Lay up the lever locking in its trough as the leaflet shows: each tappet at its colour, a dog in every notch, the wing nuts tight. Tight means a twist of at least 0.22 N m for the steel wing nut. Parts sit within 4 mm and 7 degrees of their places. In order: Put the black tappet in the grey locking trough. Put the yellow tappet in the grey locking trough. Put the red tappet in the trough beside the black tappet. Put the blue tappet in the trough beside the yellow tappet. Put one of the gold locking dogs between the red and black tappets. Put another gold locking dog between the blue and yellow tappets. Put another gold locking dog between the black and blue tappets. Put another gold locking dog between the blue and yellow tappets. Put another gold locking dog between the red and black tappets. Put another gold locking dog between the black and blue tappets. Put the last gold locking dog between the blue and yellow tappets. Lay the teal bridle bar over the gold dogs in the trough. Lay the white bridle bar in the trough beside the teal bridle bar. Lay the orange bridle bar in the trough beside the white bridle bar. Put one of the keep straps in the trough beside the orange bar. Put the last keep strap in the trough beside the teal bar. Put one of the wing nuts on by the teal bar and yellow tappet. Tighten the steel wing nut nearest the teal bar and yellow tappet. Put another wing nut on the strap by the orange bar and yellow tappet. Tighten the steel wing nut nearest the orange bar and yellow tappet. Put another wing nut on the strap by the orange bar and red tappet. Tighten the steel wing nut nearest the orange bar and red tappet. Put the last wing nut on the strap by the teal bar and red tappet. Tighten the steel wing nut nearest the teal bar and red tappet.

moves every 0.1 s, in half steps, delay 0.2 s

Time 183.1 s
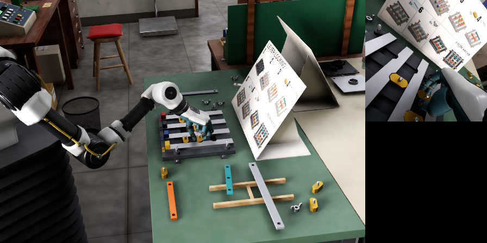C531 R504712577502600498599498510015t515531624i524561625m506561625r490543556l478542551e417691533

Rt500499500i500499500m500499500
R497502501t500498500i500502500m500502500
R497500501t500496500i500504500m500504500
R496496499t500493500i500507500m500508499r500499502l500499501
R496490499t500493500r500500504l500498505
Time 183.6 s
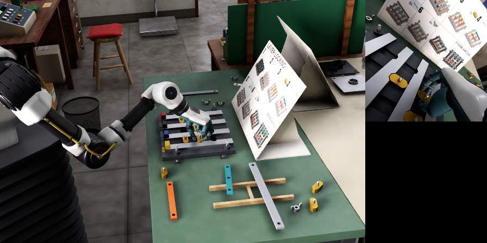C531 R504712577502600498599499510018t515530624i524562625m506563626r490543556l478542551e417691533

R496480499t500494500m500504500r500499504l500499504
R493468496t500499500r500498507l501498504
R481450478t500502500l501499504
R463438454m500499500l501499504
R440450421502498501500r500500502
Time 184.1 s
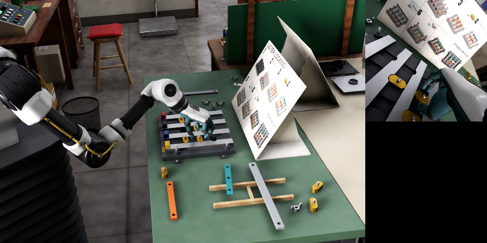C531 R503707576502600498599499510031t515523624i524569626m506570626r490540564l479539556e417691533

R424474398
R417492387r500500501l500500501
R415496386499496502500
R414500387501496503500
R416504391
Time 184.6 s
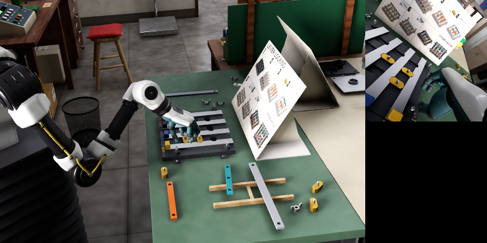C531 R487700553502600500599498511029t515525624i524569626m506569626r490540566l479539559e410699512

R433512417501498503500
R456518447
R480518477
hold
R499502502
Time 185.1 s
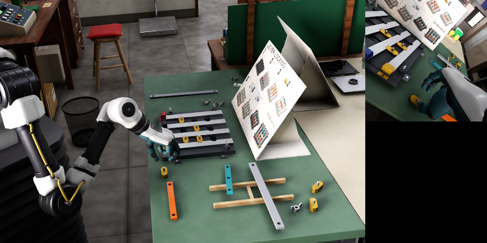C531 R474703535501600500599499513029t515525624i524569626m506569626r490540566l479539559e404699484

hold
hold
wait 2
R498498503
R499500504
hold
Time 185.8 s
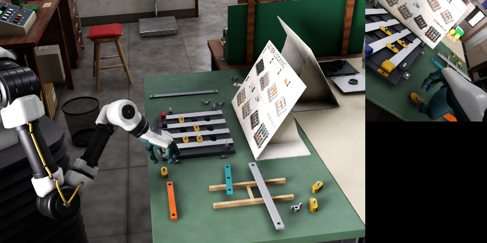C531 R473704535500600500599500513029t515525624i524569626m506569626r490540566l479539559e403698481

hold
hold
R499508502
R497522501
R497536501
R499540502
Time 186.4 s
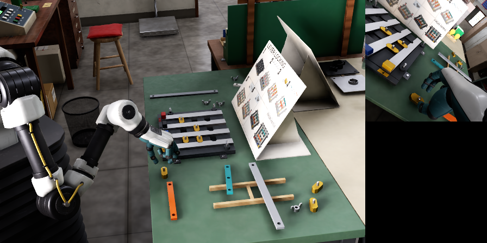C531 R474706535500600500599500513029t515525624i524569626m506569626r490540566l479539559e402698481

R501536503
R499526502
R499514502
R499506502
hold
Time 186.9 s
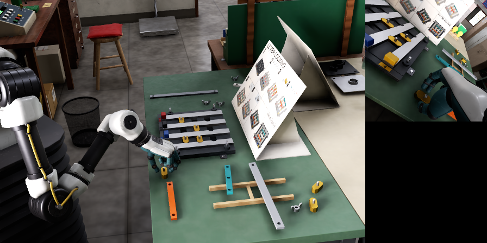C531 R474714535500600500599500513029t515525624i524569626m506569626r490540566l479539559e397699480

hold
hold
Rt500504500i500494500m500494500
hold
Rt500504500i500494500m500494500
Rt500504500i500494500m500494500
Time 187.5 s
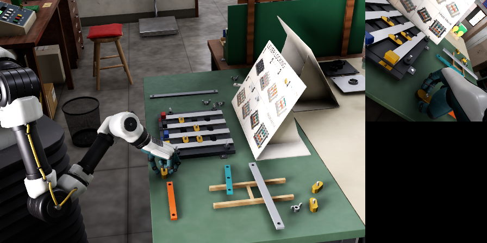C531 R474715535500600500599500513025t515527624i524566626m506566626r490540566l479539559e397699480

Ri500494500m500494500
Rt500499500i500498499m500499499
Rt501507498i499497498m500497498r500500499l500501499
Rt501514496i498495498m500495497r500500497l500500498
Rt502519495i498493498m499493497l501500497
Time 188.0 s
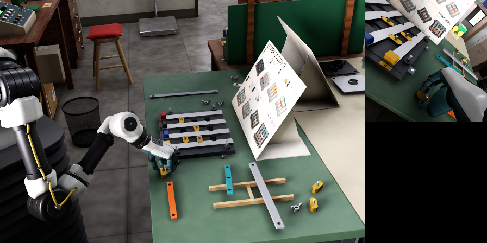C531 R474715535500600500599500513018t515528625i524561626m506561626r490540566l479539559e397699480

Rt502517495r500500497l501501497
Ri499491497m499492497r500500497l501501497
Rt501516495
Rr500500497l500500498
Rl500500498
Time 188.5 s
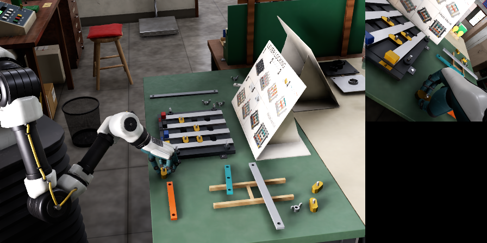C531 R474715535500600500599500513015t515531624i524561625m506561625r491540561l479540555e397699480

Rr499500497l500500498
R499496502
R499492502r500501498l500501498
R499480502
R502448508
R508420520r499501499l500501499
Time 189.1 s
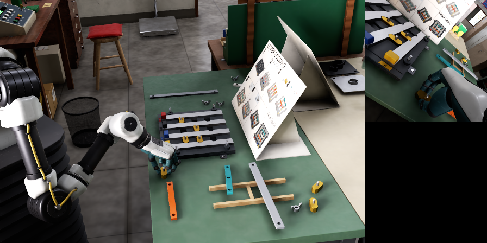C531 R474715535500600500599500513015t515531624i524561625m506561625r490540558l479540552e397699480

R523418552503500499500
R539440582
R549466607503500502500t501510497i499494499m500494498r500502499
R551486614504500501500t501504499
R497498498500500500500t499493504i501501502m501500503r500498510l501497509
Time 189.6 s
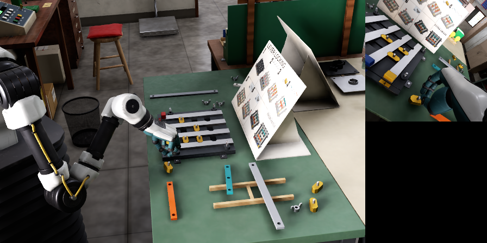C531 R478701543500600502599499513000t516543620i523554623m506554623r490542556l478542551e406700497

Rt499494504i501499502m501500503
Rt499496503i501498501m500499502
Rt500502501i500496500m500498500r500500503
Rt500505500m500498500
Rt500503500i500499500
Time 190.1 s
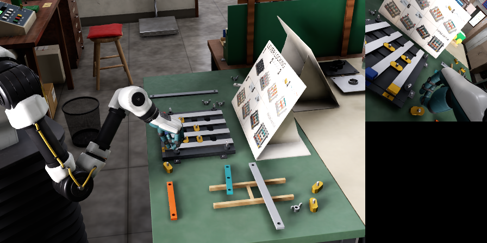C531 R480699547500600502599500513000t515538624i524552626m506552625r490540566l479539560e407700504

R497496501t500499500i500502500m500502500
R497494498t500492500i501511501m500510500
R493500493498490499500t500486500i500516500m500516500
R488508489498476499500t500486500i500516500m500515500
R481516485498462499500i499509499
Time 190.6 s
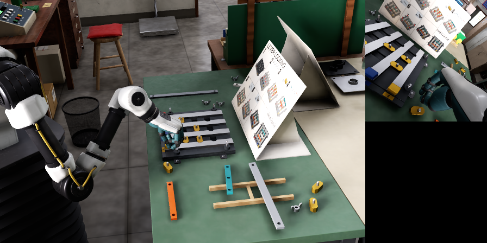C531 R480699548500600502599500513000t515539625i524553626m506554625r490540566l479539560e407700504

R478518483498456499500
R478518486497462501500i500501500
R483512489497472501500
R488506497500484500500
R493502500500490500500
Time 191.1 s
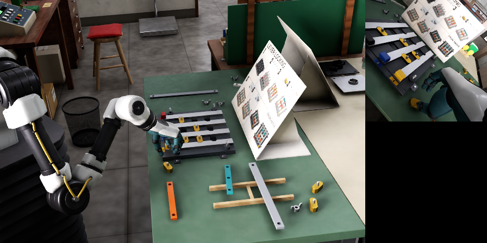C531 R477703544500600500592500539028t515525625i523568625m506569625r490540566l479539560e409697484

hold
R497498501
hold
hold
hold
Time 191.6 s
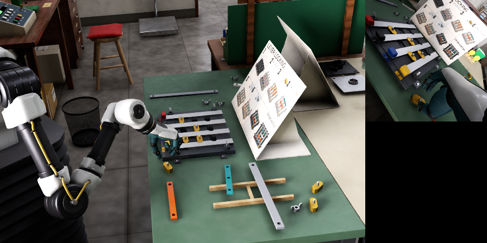C531 R475704543500600499588500547029t515525625i524569626m506569625r490540566l479539560e410695478

R500508500
R501520498
R501536496
R501540496503498499500
R499536497
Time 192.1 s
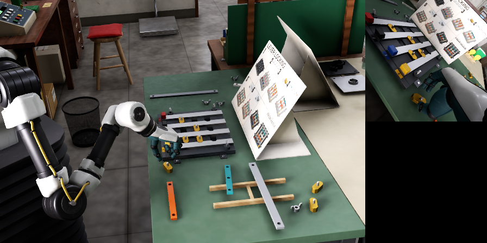C531 R476707543500600499588500547029t515525625i524569626m506569625r490540566l479539560e409695477

R501524498
R500514500
R499506502
hold
hold
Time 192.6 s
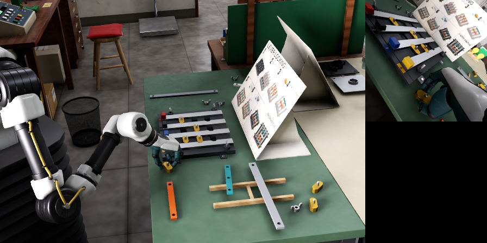C531 R476714542500600501588500548029t515525625i524569626m506569625r490540566l479539560e405694473

hold
Rt500506500i500495500m500495500
R499498502
Rt500506500i500494500m500495500
Rt500505500i500494500m500495500
Rt500505500i500494500m500495500
Rt500504499i500498499m500498499
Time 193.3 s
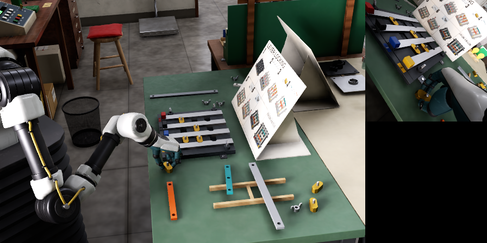C531 R476714542500600501588500548019t515530625i524564626m506564625r490540566l479539560e405695473

Rt501511497i499496498m500496498r500500498l500501498
Rt502517494i498493497m499494496r500500497l501500497
Rt502518493i498492497m499493496
Rt502518494i499490497m499491496r500500497l501500497
Ri499490497m500491497r500500497
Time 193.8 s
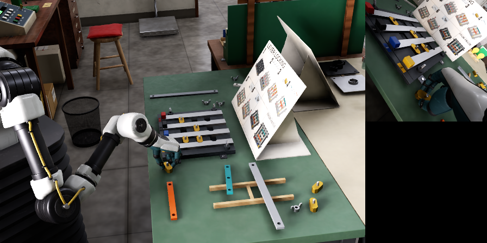C531 R476714542500600501588500548016t515532625i524563625m507563625r490540565l479539558e405695473

Rl500500497
Rr500500497l500500498
hold
R499492502r500501497l500501498
R498480503
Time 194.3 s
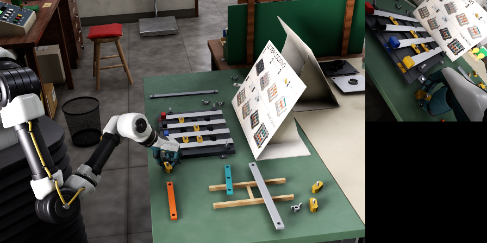C531 R476714542500600501588500548015t515532624i524562625m507562625r490540560l479539554e405695473

R503446509500502500500
R510418521500504500500r500501498l500501499
R524418550502508501500
R538440580503512502500
R549468607503516502500
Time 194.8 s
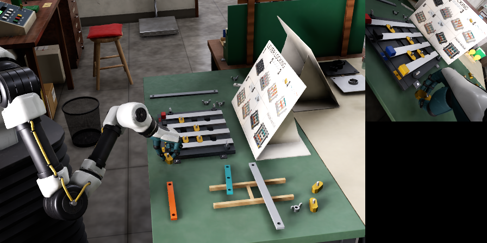C531 R478703545500600501589499545015t515532624i524562625m507562625r490541557l478541552e412695482

R555486616503516502500r499502499l500501499
R556496617503518502500
R559498617504518501500
R559498617504518501500
R559498617506518499500
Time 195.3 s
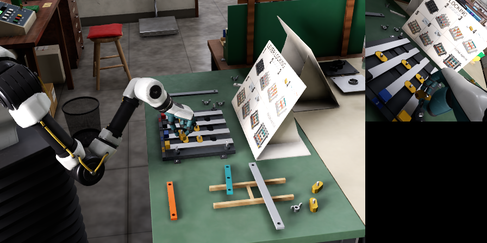C531 R490699569497600504594501534015t515532624i524562625m507562625r490543556l478542551e414697519

R560498619506520499500
R560498619506520499500
R555504612506518499500
R554512603506516499500
R541524583504514498500
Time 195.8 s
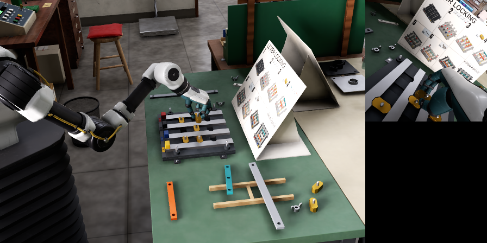C531 R505699598497600509598501519015t515532624i524562625m507562625r489543556l478542551e420683545

R528532552504510498500
R510534524
R503522507
hold
hold
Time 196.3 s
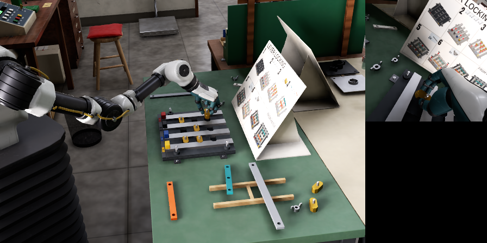C531 R512706613498599511599501512015t515532624i524562625m507562625r489543556l478542551e426671556

hold
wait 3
R497496498
hold
hold
hold
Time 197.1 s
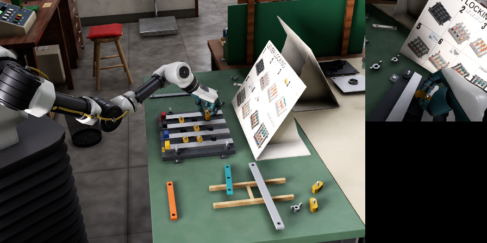C531 R513706613498599512599500511015t515532624i524562625m507562625r489543556l478542551e426672555

hold
R496492502497502498500
R495492504494504494500
R495496504
R494504501
R497506498
R497506498
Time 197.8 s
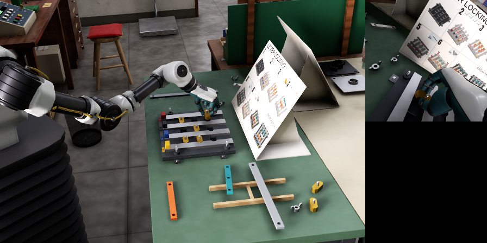C531 R512706613501600509600498510015t515532624i524562625m507562625r489543556l478542551e425671556

R499502494
R497500493
R499498494498500499500
R497500498496500499500
R497504501491500499500
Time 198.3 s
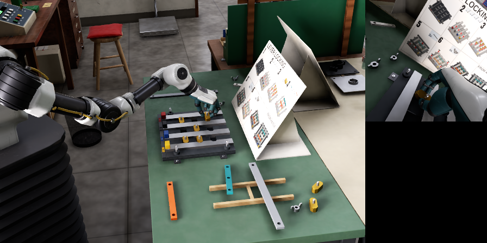C531 R512708612501600509600498510015t515532624i524562625m507562625r489543556l478542551e425672556

R498506503489500498500
R497506505489500498500
R497502505491500499500
R495502504491500499500
R496502502493500500500
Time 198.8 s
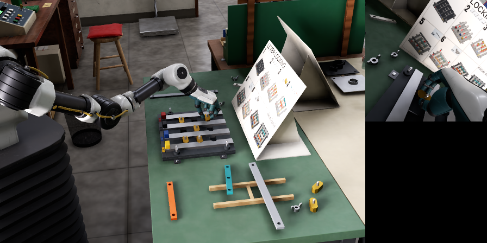C531 R512710613502600502599498510015t515532624i524562625m507562625r489543556l478542551e425670557

R496504502496500499500
hold
R497500501
hold
hold
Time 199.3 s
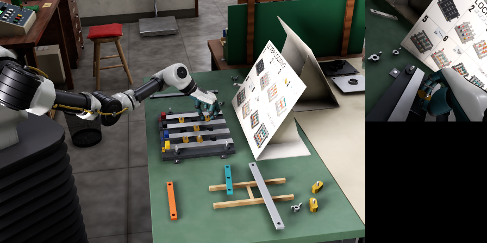C531 R512711613502600498599498510015t515532624i524562625m507562625r489543556l478542551e426668559

Rt502513496i499493498m499493497
R497498501t501504499i500498499m500498499
R497496501t500499500i500501500m500501500
R496494499t500497500i500503500m500503500
R496490499t500495500i500505500m500505500
R496486499t500493500i500506500m500506500r500498504l501498504
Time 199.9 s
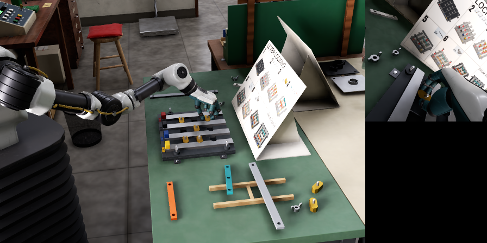C531 R512711613502600498599498510018t515531624i524563625m507564626r489543556l478542551e426668559

R497478501t500495500i500504500m500504500r500499503l500499503
R499472494r500498507l501498506
R511472459500506500500r500500504
R521478418500514500500l500500503
R533482385502520501500r500500502l500500502
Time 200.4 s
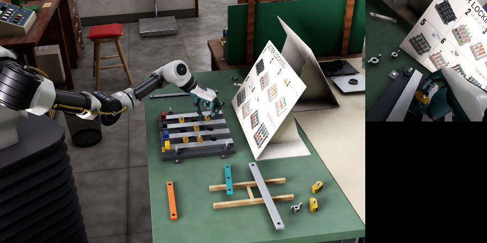C531 R512708613502600498599498510030t515525624i524569625m507569626r490541561l478540555e426668559

R537482373502522501500m500499500r500500502l500500502
R537482369501522503500i499500500
R536482367499522502500r500500502
R536480367500522500500l501500501
R535480369500522500500r500499501
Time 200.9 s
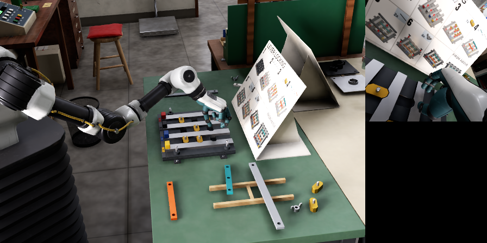C531 R521704585501600499600499493030t515524624i524569625m506569626r490541564l478539559e430677546

R537480369502522501500
R536480370502522501500
R535480369502522501500
R532480377500520500500
R521484415500514500500
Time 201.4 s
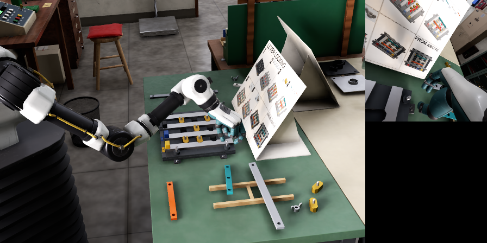C531 R531700550500600500596500473030t515524624i523569625m506568626r490540566l479539560e440680521

hold
R497496498
hold
hold
B502497500
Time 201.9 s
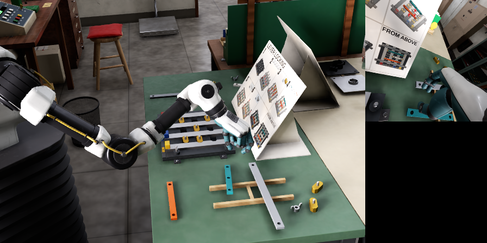C531 R534699539500600501595500468030t515524624i523569625m506568626r490540566l479539560e443679513

B506488500
B513475500
B520462500
B525452500
B528446500
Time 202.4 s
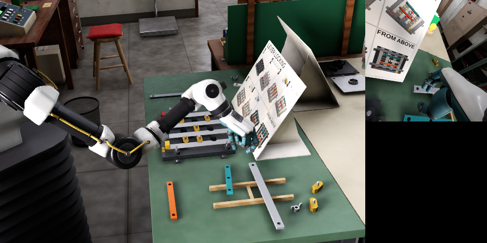C531 R540698537501600500595499468030t515524624i523569625m506568626r490540566l479539560e448679511

B529444500
B527448500
B523455500
B519464500
B512478499
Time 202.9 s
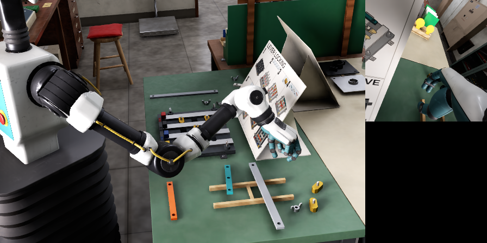C531 R573699526500600500595500467030t515524624i523569625m506568626r490540566l479539560e481679500

B505491499
hold
hold
hold
hold
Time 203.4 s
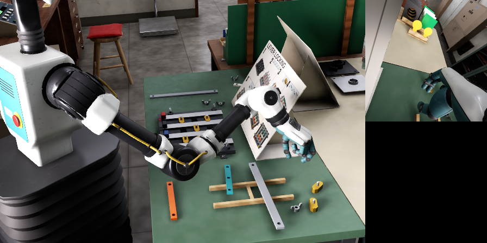C531 R577698524500600500595500467030t515524624i523569625m506568626r490540566l479539560e486680498

hold
hold
hold
hold
hold
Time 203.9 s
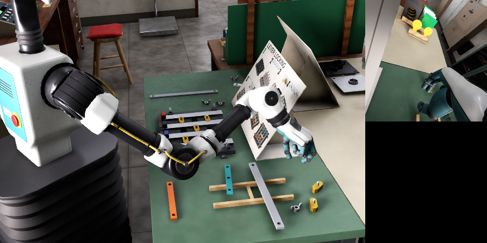C531 R578699524500600500595500467030t515524624i523569625m506568626r490540566l479539560e487679498

hold
R501502474500514500500
R508508448500528500500
R531514432500544500500
R555518438501550498500
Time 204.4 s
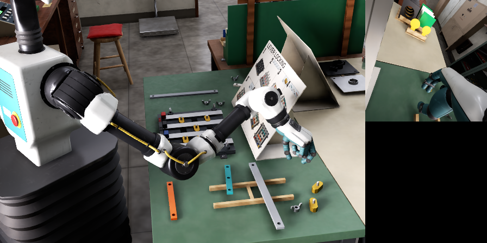C531 R578699521500600500593500462030t515524624i523569625m506568626r490540566l479539560e487679498

R562514454501546498500
R551510474498536499500
R531502489498522499500
R514498497
hold
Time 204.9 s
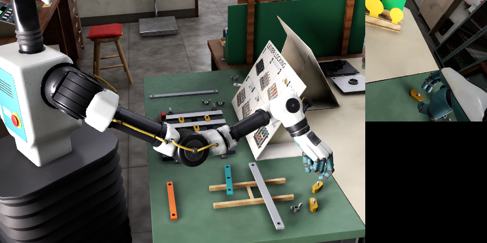C531 R591704510500600501573500432030t515524624i523569625m506568626r490540566l479539560e495668503

hold
hold
R497496501
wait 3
R497506501
R497520501500502500500
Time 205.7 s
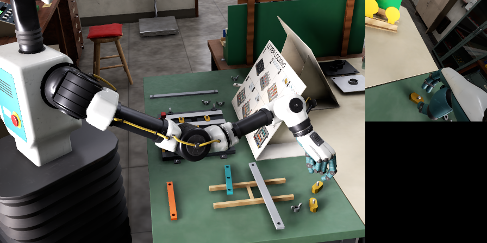C531 R592704510501600500573500431030t515524624i523569625m506568626r490540566l479539560e496667504

R497536501
R498540499
R498536499
R498524499500500500500
R496512499
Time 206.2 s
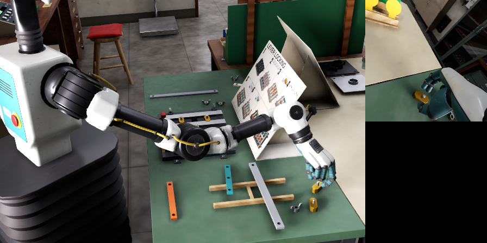C531 R592711509500600500572500431030t515524624i523569625m506568626r490540566l479539560e495668505

R497504501
hold
hold
hold
hold
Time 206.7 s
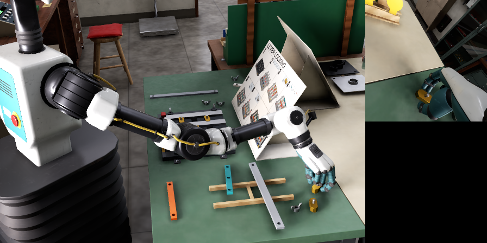C531 R592714509500600500572500431030t515524624i523569625m506568626r490540566l479539560e495668505

hold
hold
R495494497
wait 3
Rt500505500i500495500m500494500
hold
Ri500495500m500494500
Rt500504500i500495500
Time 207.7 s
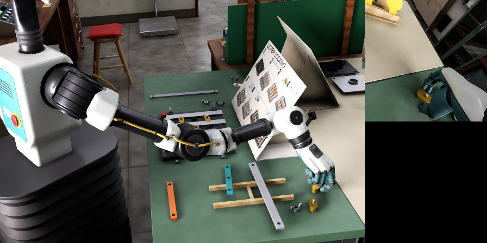C531 R592714509500600500572500431023t515528624i523566625m506565626r490540566l479539560e495668505

Rt500504500i500495500m500500499
Rt500501500i500495500
Rt501503499i500498499m500496499
Rt501510497i499495498m500493498r500500498l500500498
Rt502517495i499493497m499491497r500500497
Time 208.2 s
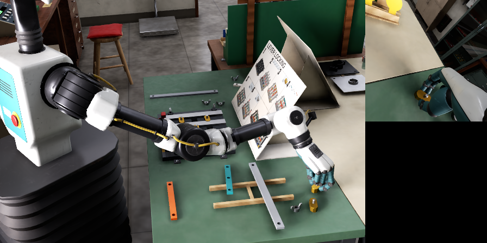C531 R592714509500600500572500431018t515529625i524561626m507563625r490540566l479539560e495668505

Rt502517494l501500497
Rt502517495i499492498m499492497r500500497
Rr500500497l501501498
Ri499492497l500500498
Rr500500497l500500498
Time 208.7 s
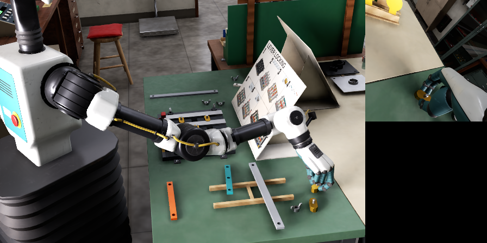C531 R592714509500600500572500431015t515531624i524561626m506561625r490540562l479540556e495668505

hold
Rr500501497l500501498
R497492501
R496488499
R485472497r500501498l500501498
